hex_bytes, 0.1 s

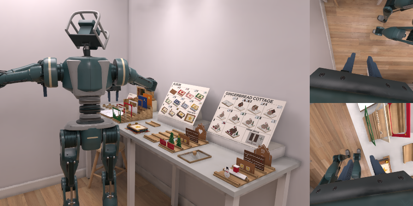R -312 372 1924, 0 100 0, 88 0 48, 50. L -755 312 1745, 1 100 -1, 41 -1 -91, 36. Base. Camera 574, 1 20 98, 100 -3 0

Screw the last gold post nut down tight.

done
